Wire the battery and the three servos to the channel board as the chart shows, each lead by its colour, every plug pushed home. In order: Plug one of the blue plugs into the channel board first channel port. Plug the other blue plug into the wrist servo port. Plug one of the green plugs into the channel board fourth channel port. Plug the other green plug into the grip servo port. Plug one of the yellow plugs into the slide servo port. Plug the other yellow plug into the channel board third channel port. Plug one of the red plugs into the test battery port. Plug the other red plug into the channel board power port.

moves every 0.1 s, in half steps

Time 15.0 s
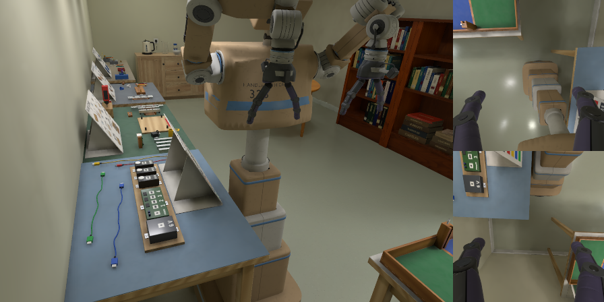C526 R533567443500600500594500535126t500426646i500574647e484497465 L607567470500600500406500465126t500575646i500426647e630497520

hold
hold
hold
R472522495500486500500t500505500i500494500e476500490
R443544486502472501500t500512500i500488500e449502486
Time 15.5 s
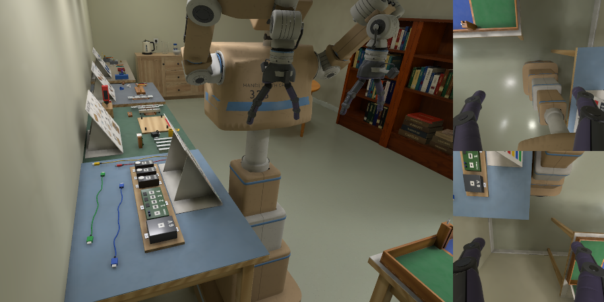C526 R532569443500600500593501538126t500427646i500573647e482497465 L608567470500600500406500465126t500575646i500426647e630497520

R426554479504466501500e441506487
R425554478504464501500t500510499i500490499
R430552481502464501500t500507500i500489500
R430554481502464501500t500506500i500489500
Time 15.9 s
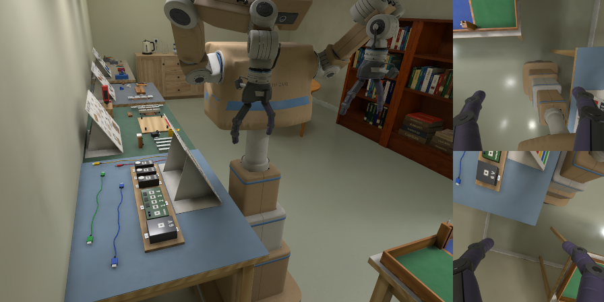C526 R517580438499600502580500560101t500441646i500558647e470499462 L607567470500600500406500465126t500575646i500426647e630497520

R432552481501466503500t500505500i500488500
R432552481501466503500t500506500i500489500
R431550483501466503500t500507500i500488500
R431548483500466504500t500508500i500488500
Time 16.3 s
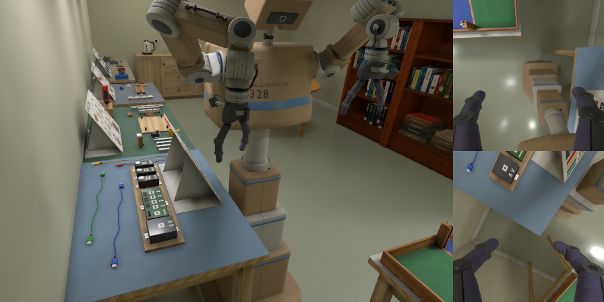C526 R503592434497600503563499577080t500448646i500544647e460505459 L607566470500600500406500465126t500575646i500426647e630497520

R431550483500466504500t500508500i500488500
R435552485500466504500t500508500i500488500
R436554483500464504500t500508500i500489500e465544484
R438554484500464504500t500508500i500495500
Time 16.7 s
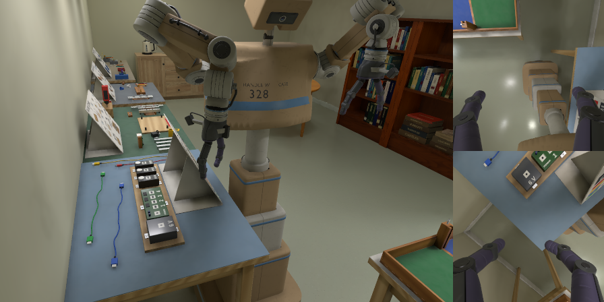C526 R490603430494600503542500591057t500458646i500531647e452512457 L607566470500600500406500465126t500575646i500426647e630497520

R436552483501466503500t500511500i500495500
R436548483499466502500t500512500 L500498504
R432548486499464504500t500501500e461544495
R432546486499464504500t500507498i500487496
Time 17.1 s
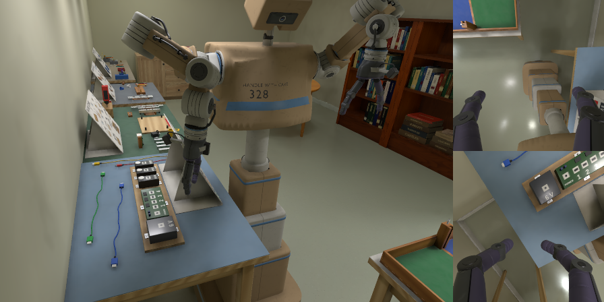C526 R476614426492600502518500598041t500469646i500526647e444520456 L607566470500600500406500465126t500575646i500426647e630497520

R429550484499464504500t500504500i500499500e460554499
R428552482499466504500t500509498i500491497
R425552483498466506500t500502501i500506502e462554504
R427550484498464506500i500505501e462554509
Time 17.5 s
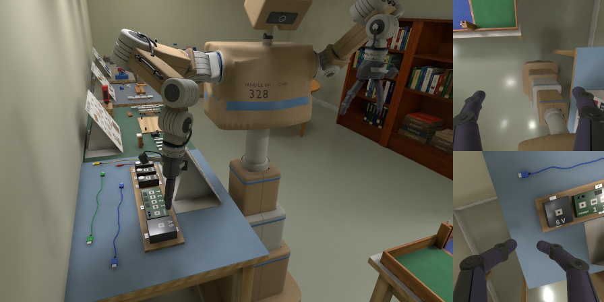C526 R461625421489599500494500600028t500475645i500520645e436530457 L607566470500600500406500465126t500575646i500426647e630496520

R429550484499464504500e466554510
R429550483497466503500e469550513
R441540485497472503500
R459530490497478503500e484534507
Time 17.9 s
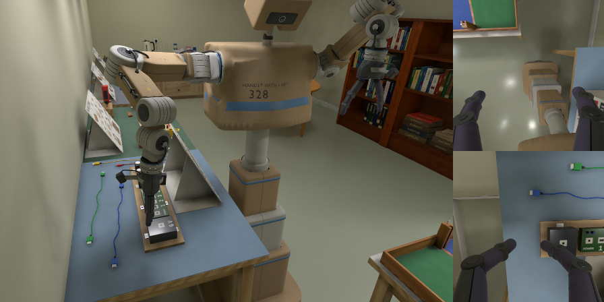C526 R447636418488599497471500596035t500474646i500526646e429540459 L607567470500600500406500465126t500575646i500426647e630497521

R483512495
hold
hold
hold
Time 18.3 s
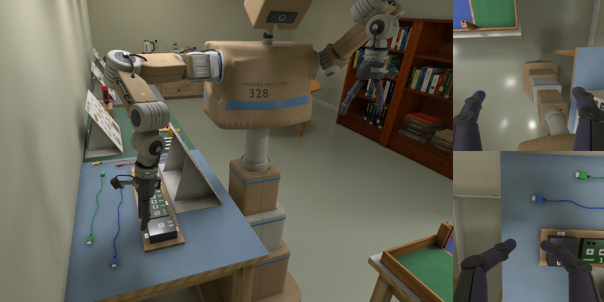C526 R444638417487599495466500594036t500473646i500526646e428542460 L607567470500600500406500465126t500575646i500426647e630496520

R500496504500500500500
hold
R499500502499492504500
R496508500497480507500
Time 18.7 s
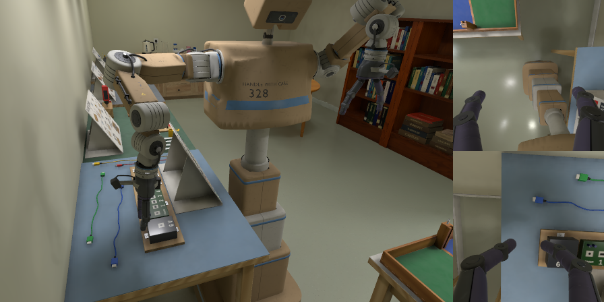C526 R444638417486599494463500593036t500473646i500526646e428542460 L607566470500600500406500465126t500575646i500426647e630496520

R491516501494470510500e501516498
R487518499492468514500
R487516499490468513500
R489516500490468513500e488522508
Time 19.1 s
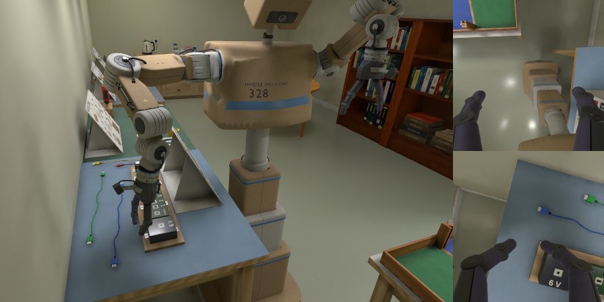C526 R441643416480597486443500582036t500474646i500526646e427545461 L607566470500600500406500465126t500575646i500426647e630496520

R488516502489466511500
R488518502489466511500
R487518501489468511500
R486518503487468510500e478520523
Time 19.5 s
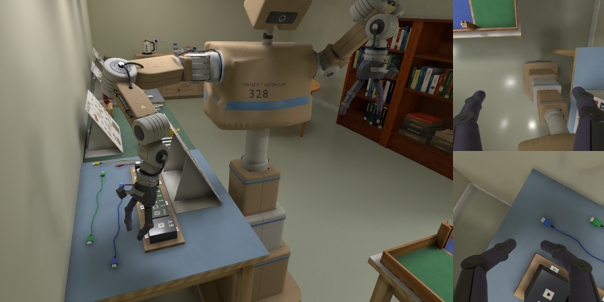C526 R439647415477594474425500566036t500474646i500526646e423549464 L607566470500600500406500465126t500575646i500426647e630496520

R484516502486468509500
R482518501486466509500
R482520501486466507500
R484518502487466506500
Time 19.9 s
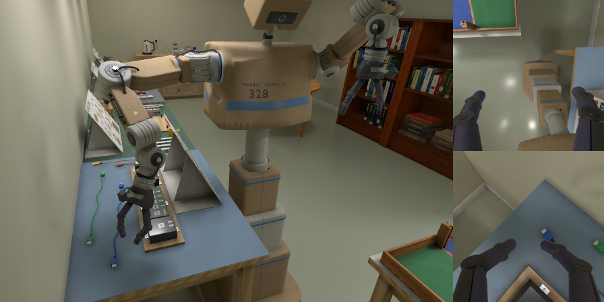C526 R435651415479589460412500547036t500474646i500526646e417552470 L607566470500600500406500465126t500575646i500426647e630497520

R485518500485466505500
R485518500483466504500
R485518500483468504500e475516540
R485518500484466502500
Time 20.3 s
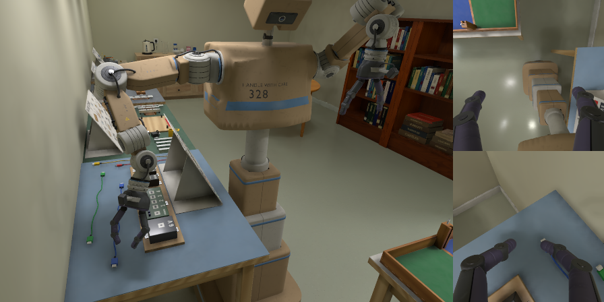C526 R432656414486584447403500526036t500474646i500526646e412554478 L607567470500600500406500465126t500575646i500426647e630497520

R483518500484466502500
R482518501482466501500
R482520501483466500500
R481520499482466497500
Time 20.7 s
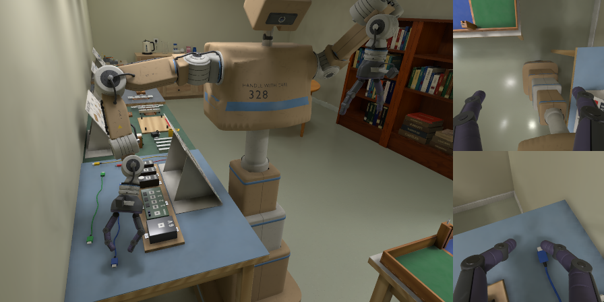C526 R428660414499578437400500503036t500474646i500526646e410557482 L607566470500600500406500465126t500575646i500426647e630497520

R482516497482466497500
R482516501484466498500e508528497
R486514503486470499500
R490512504488476497500
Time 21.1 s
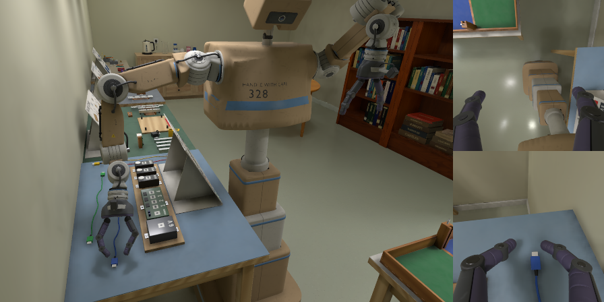C526 R425664413514571431402500481036t500474646i500526646e411561482 L607566470500600500406500465126t500575646i500426647e630497520

R497504501491484496500
R501500503496492499500
hold
R501496503
hold
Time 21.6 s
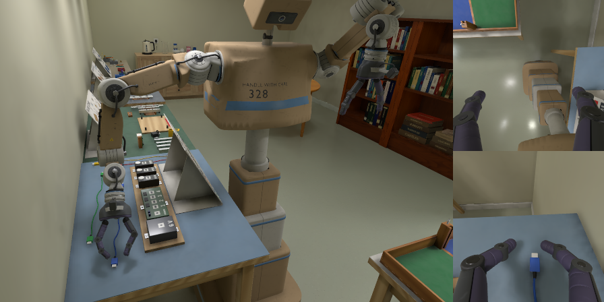C526 R425665413519569430403501475036t500474646i500526646e412564481 L607567470500600500406500465126t500575646i500426647e630497520

hold
hold
R503494503
R503492503
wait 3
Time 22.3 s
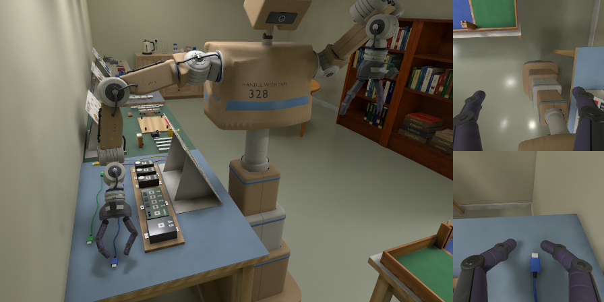C526 R425664413518569430403501475036t500474646i500526646e412563481 L607567470500600500406500465126t500575646i500426647e630497520

R496516511498500499500t500502500i500498500
R487536521496500499500t500506498i500492498
R479546526494500500500t500503499i500496499
R477544525t500500501i500500501
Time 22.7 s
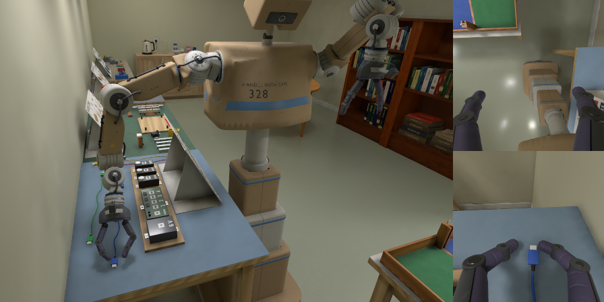C526 R423670416519567429403501475027t500478645i500521645e415570480 L607567470500600500406500465126t500575646i500426647e630497520

R486526518t500498501i500503501
hold
hold
R503496503
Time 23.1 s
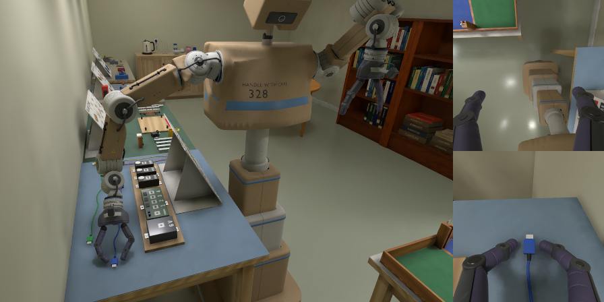C526 R421674418519567428403501475031t500476646i500524646e416575480 L607566470500600500406500465126t500575646i500426647e630497520

R501498503
R499500502
R500502500
R502504501
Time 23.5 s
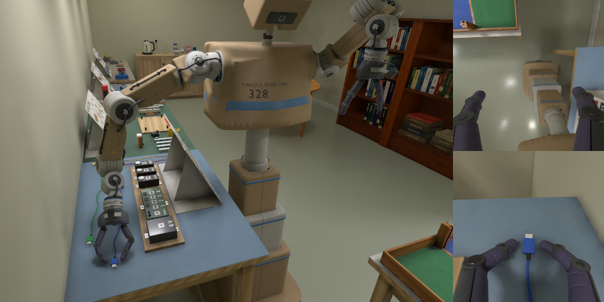C526 R420675418519567428403500475032t500476646i500524646e417575480 L607567470500600500406500465126t500575646i500426647e630497520

R501504503
hold
hold
hold
Rt500505500i500495500
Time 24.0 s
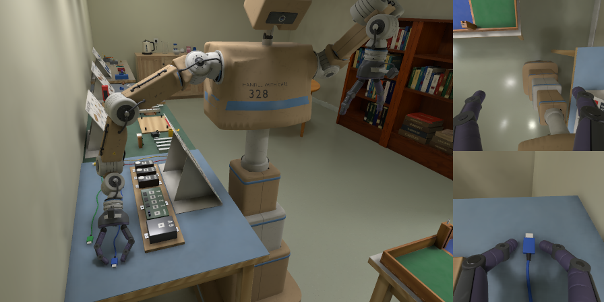C526 R421676418519566428403501475032t500475646i500524646e417576480 L607567470500600500406500465126t500575646i500426647e630497520

hold
Rt500505500
Rt500506500i500495500
Rt500506500i500495500
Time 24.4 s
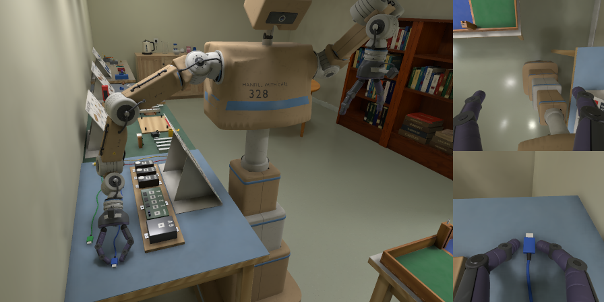C526 R421676418519566428403501475023t500480646i500519646e417576480 L607567470500600500406500465126t500575646i500426647e630497520

Rt500506500
Rt500506499i500495500
Rt500506499i500495500
R499496502t500508497i500490496
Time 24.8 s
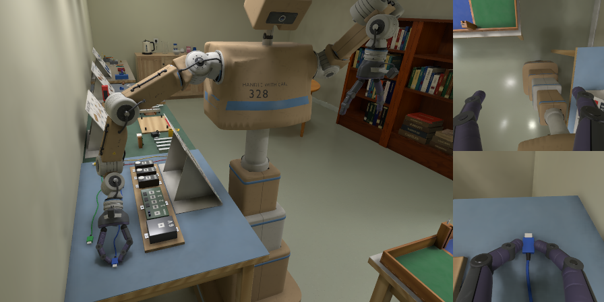C526 R421676418519566428403501475015t500484647i500516647e417576480 L607567470500600500406500465126t500575646i500426647e630497520

R500490500t500514494i500480491
R501482498t500520490i500472484
R501478498t500514494i500480491
R503478499498500499500t500508497i500488495
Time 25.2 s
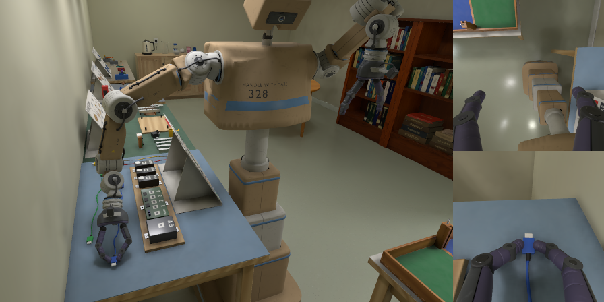C526 R420673417519567428403501475012t500486646i500514646e416574480 L607567470500600500406500465126t500575646i500426647e630497520

R502478501
R504482501
R502488501
hold
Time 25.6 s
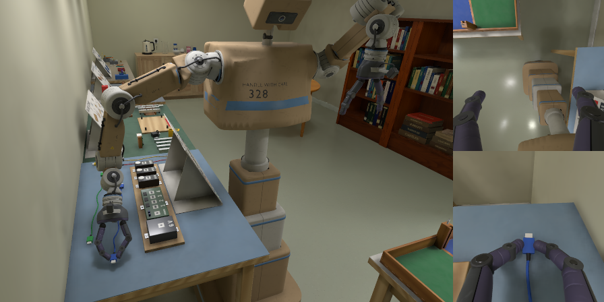C526 R421671417519566427403501476013t500485646i500515646e415571480 L607566470500600500406500465126t500575646i500426647e630497520

hold
hold
hold
R503482503510512502500
R508466507518522503500
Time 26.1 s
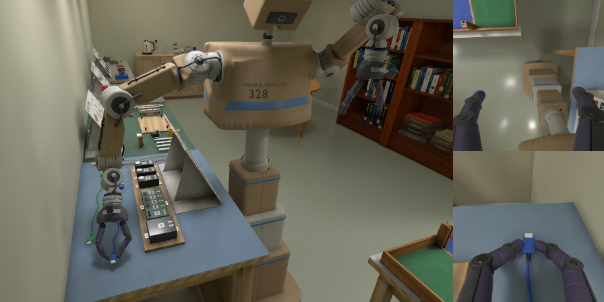C526 R420670417516568428402501478013t500485646i500515646e414569480 L607567470500600500406500465126t500575646i500426647e630497520

R512456513524524505500t500509496i500486494
R515458517525524503500t500511495i500483493
R514460519525524501500t500513494i500480491
R514462519525524501500t500515493i500478489
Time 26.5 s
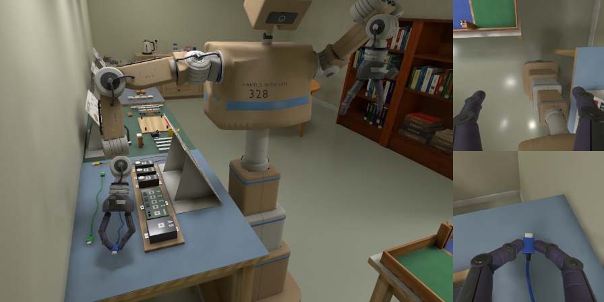C526 R423663420503579439400501496012t500486646i500515646e408556486 L607567470500600500406500465126t500575646i500426647e630497520

R512468518526524500500t500516493i500475488
R510472517526524500500t500518492i500473486
R510476519527524498500
R507480525527524498500
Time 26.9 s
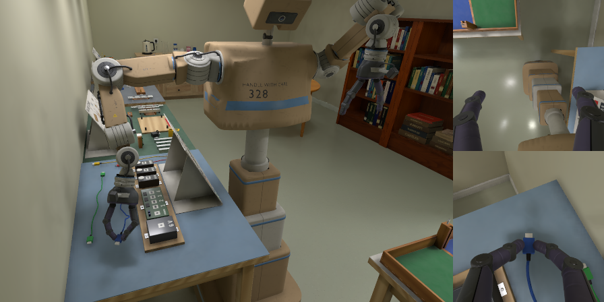C526 R425657423495588454401501512012t500486646i500514646e407552488 L607567470500600500406500465126t500575646i500426647e630497520

R509484527527524496500
R508484529526524495500
R510482530526524493500
R509482532526524493500
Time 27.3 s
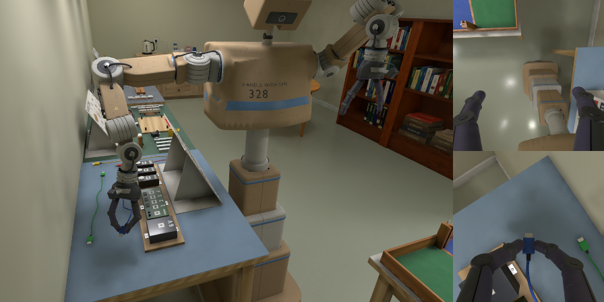C526 R426655429493595471404501528012t500486646i500514646e408552486 L607567470500600500406500465126t500575646i500426647e630497520

R508484533526526493500
R508486533527526491500
R509486536526524489500
R510486539524522488500
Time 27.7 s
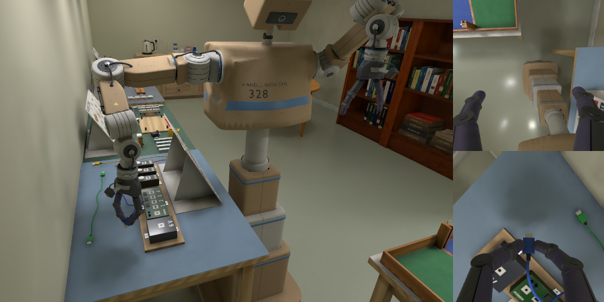C526 R428652436495599489410501544012t500486646i500514646e409552483 L607567470500600500406500465126t500575646i500426647e630497520

R510490540524524488500t500515493i500476488
R507492542524524488500t500517492i500474487
R507494542523522486500t500511495i500482492
R510494540521522485500t500509496i500484493
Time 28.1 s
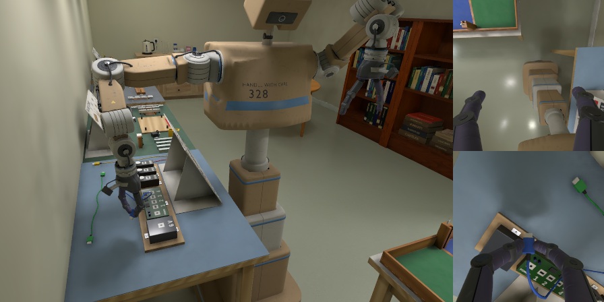C526 R430651444504600505418500558012t500486646i500514646e409552483 L607567470500600500406500465126t500575646i500426647e630497520

R511494541521524485500t500507497i500488495
R511496541522524483500
R510498540520522482500
R508502540518522481500
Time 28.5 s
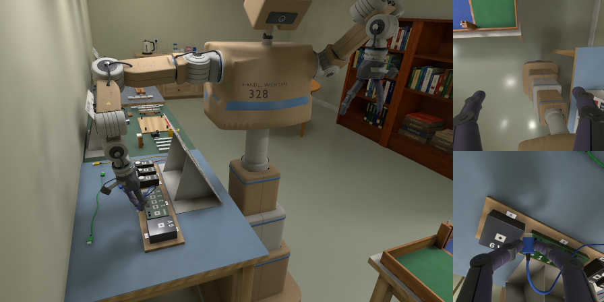C526 R432651452518597518429500571013t500485646i500514646e409552484 L607567470500600500406500465126t500575646i500426647e630497520

R508504540516522481500
R507508542516524481500
R508512544516524481500
R509514547514524480500
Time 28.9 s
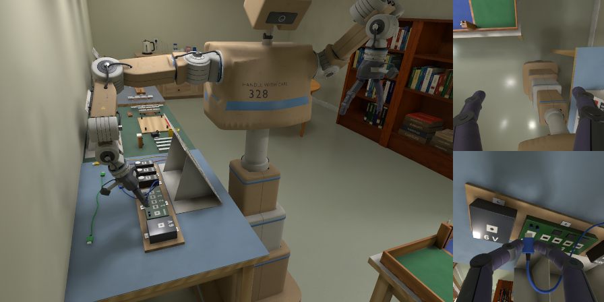C526 R434653460534591525442500581013t500485646i500514646e408552485 L607566470500600500406500465126t500575646i500426647e630497520

R511518548513524479500
R510522551513524477500t500509497i500487495
R508526551512524477500t500511496i500484493
R506526550509524478500t500513495i500481492
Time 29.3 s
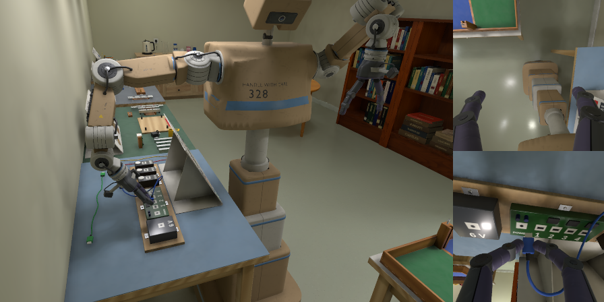C526 R436658470552582526456499590013t500485646i500514646e407553487 L607566470500600500406500465126t500575646i500426647e630497520

R505522541507520481500t500515494i500478490
R504514532505514487500t500517492i500476488
R503506519503508493500t500515493i500478489
Rt500513494i500481491
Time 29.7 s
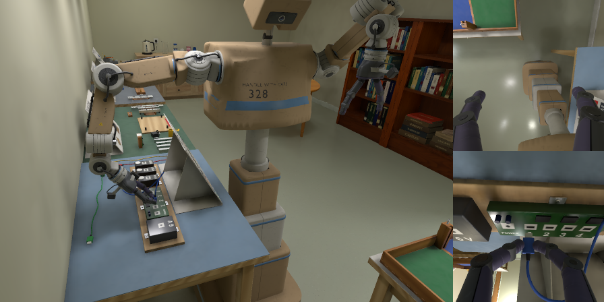C526 R437661476562575523466499594012t500486646i500514646e407555487 L607566470500600500406500465126t500575646i500426647e630497520

Rt500511496i500484493
R501496503t500508497i500488495
R501498503
R500502504
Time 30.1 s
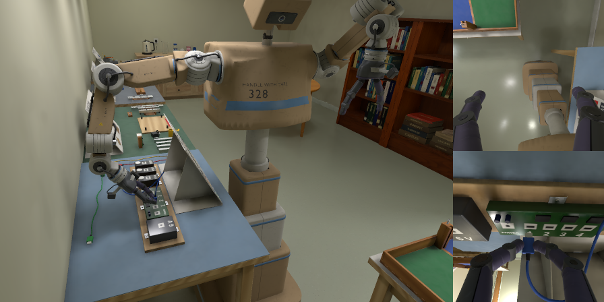C526 R437661476563575523466499594012t500485646i500514646e407555487 L607567470500600500406500465126t500575646i500426647e630497520

R500508506
R499510508
R500510506
R500506504
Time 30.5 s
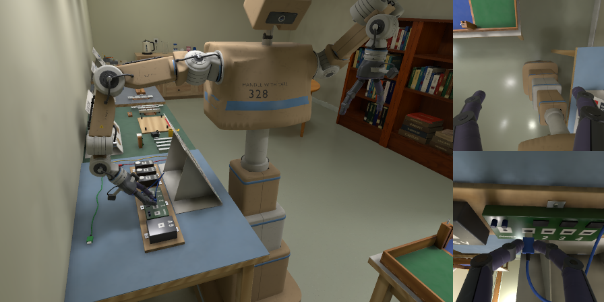C526 R437664477563575523466499594013t500485646i500514646e408556486 L607567470500600500406500465126t500575646i500426647e630497520

hold
hold
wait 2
R500496500
R502498501
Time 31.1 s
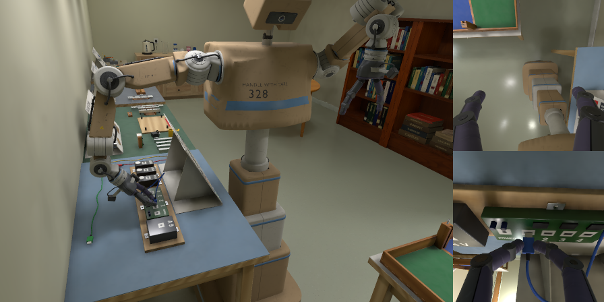C526 R437664477562575523466499594013t500485646i500514646e408557486 L607567470500600500406500465126t500575646i500426647e630497520

R501500503
R500502504
R501504503
hold
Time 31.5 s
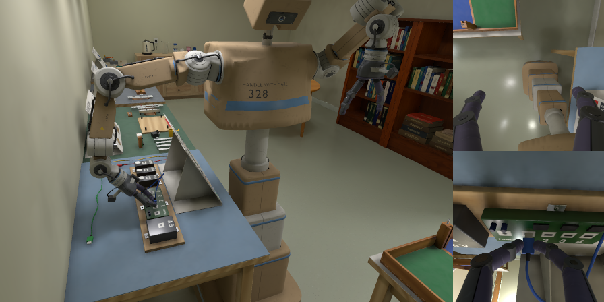C526 R437665477563575523466499594013t500485646i500514646e408557486 L607567470500600500406500465126t500575646i500426647e630497520

hold
Rt500509496i500487495
Rt500511495i500484493
Rt500513495i500481492
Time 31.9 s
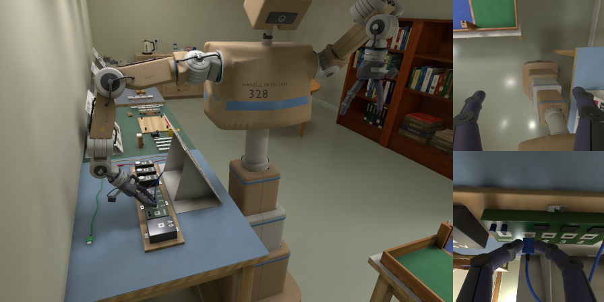C526 R437665476563575523466499594012t500485646i500514646e408558485 L607567470500600500406500465126t500575646i500426647e630497520

Rt500518492i500475488
Rt500526486i500464478
Rt500529484i500461474
Ri500461474
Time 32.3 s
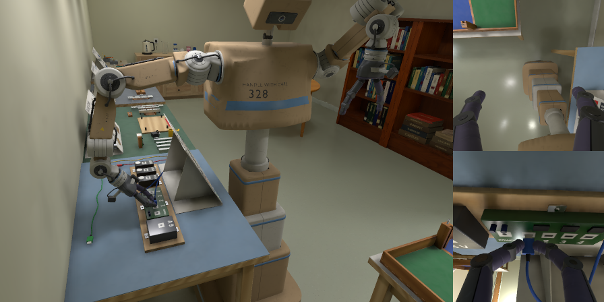C526 R437665476562575523466499594011t500486645i500513645e408558485 L607567470500600500406500465126t500575646i500426647e630497520

R501500503
R501502503i500471481
R502502501t500521487
Rt500497504i500505506
